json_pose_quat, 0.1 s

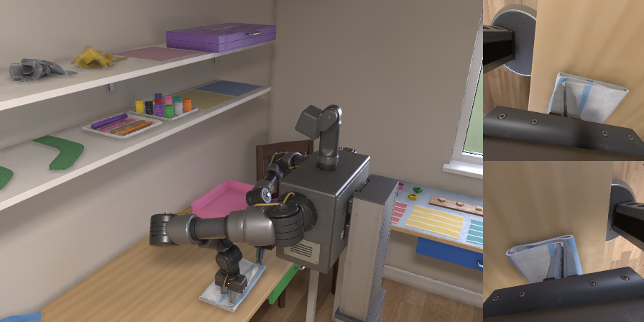R 352 -147 45, -1 14 -99, -100 -7 0, 4. L 324 120 44, 1 -14 -99, 100 7 0, 2. Base. Camera -364 1251 1152, 47 -80 -38, -86 -51 2
{"right": {"position": [0.352, -0.147, 0.045], "rotation": [0.048, -0.729, 0.681, 0.050], "gripper": 0.004}, "left": {"position": [0.324, 0.120, 0.044], "rotation": [0.052, 0.680, 0.730, -0.049], "gripper": 0.002}, "base": [0.000, 0.000, 0.000]}

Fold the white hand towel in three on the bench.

{"right": {"position": [0.350, -0.148, 0.037], "rotation": [0.049, -0.729, 0.681, 0.050], "gripper": 0.002}, "left": {"position": [0.321, 0.121, 0.038], "rotation": [0.052, 0.680, 0.730, -0.048]}}
